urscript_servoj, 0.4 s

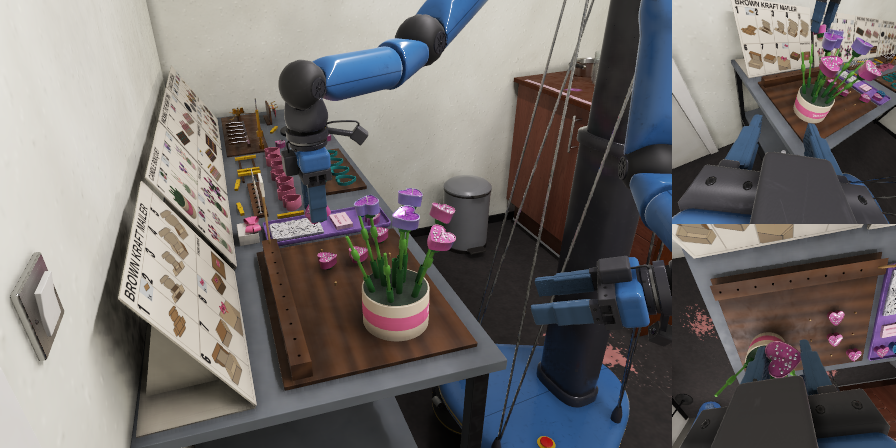R joints -25 58 36 -2 -96 31, 659 51 253, -2 -5 -100, -9 -99 5, 42. L joints 57 4 90 70 -103 -89, 438 391 205, 66 -66 -36, -71 -71 0, 57. Torso joints 839. Base. Camera 899 829 660, -30 -83 -48, -93 37 -6
servoj([-0.4442, 1.0106, 0.6285, -0.0346, -1.6791, 0.5335]) # right
rq_move(142) # right
servoj([0.9932, 0.0781, 1.5784, 1.2168, -1.7948, -1.5599]) # left
rq_move(101) # left
set_torso([0.839])
set_base([0.000, 0.000, 0.0000])

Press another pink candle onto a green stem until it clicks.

servoj([-0.4920, 1.0487, 0.5846, -0.0012, -1.6375, 0.3353]) # right
rq_move(168) # right
set_base([0.000, 0.000, -0.0001])
